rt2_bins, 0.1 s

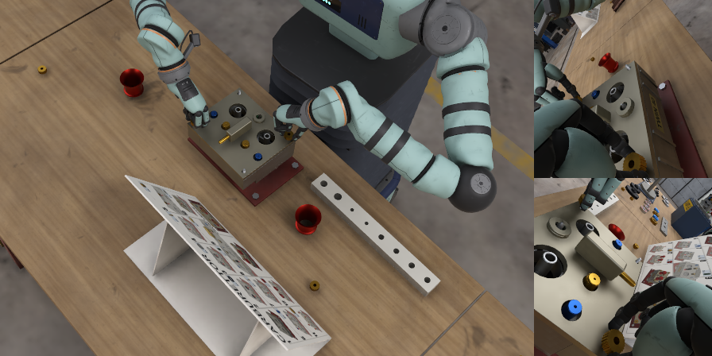R 459 -98 922, 0 0 -100, 25 97 0, 9, tips 6 24 104, 19 53 105, 5 38 58. L 354 68 925, 0 0 -100, -29 96 0, 8, tips 13 -23 105, 13 -50 106, 5 -38 52. Base. Camera 1057 512 2143, -42 -29 -86, -65 76 6

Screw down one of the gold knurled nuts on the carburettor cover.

0 128 128 128 128 128 128 226 126 129 128 130 127 128 128 128 128 128 128 128 128 128 128 255 128 128 128 128 128 128 128 128 128 128 128 128
